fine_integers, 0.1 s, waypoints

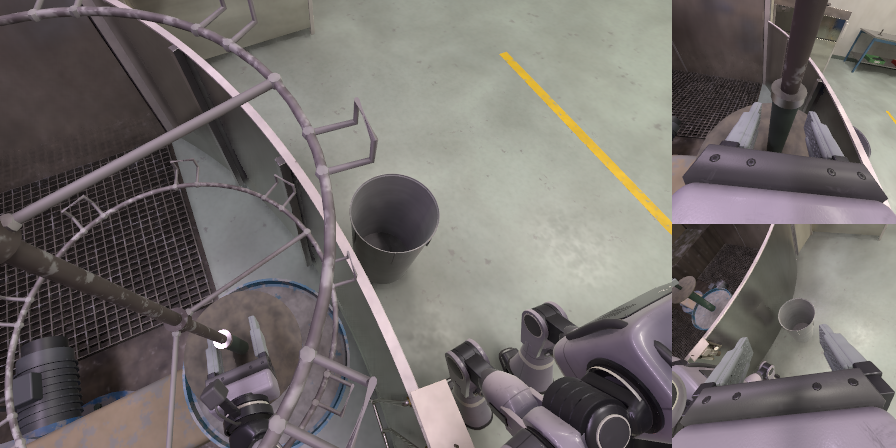R 349 -188 1265, 54 53 -65, 62 -78 -13, 94. L 391 715 1064, 94 -3 -34, -4 -100 -1, 61. Camera 232 584 1680, 40 -16 -90, -41 -91 -2
34857,-18761,126514,-24363,-7682,-10407,9400,39121,71463,106429,25647,-566,17939,6100

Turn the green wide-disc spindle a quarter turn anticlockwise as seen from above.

34847,-18751,126538,-24363,-7682,-10406,9400,39089,71461,106428,25611,-487,17790,2100
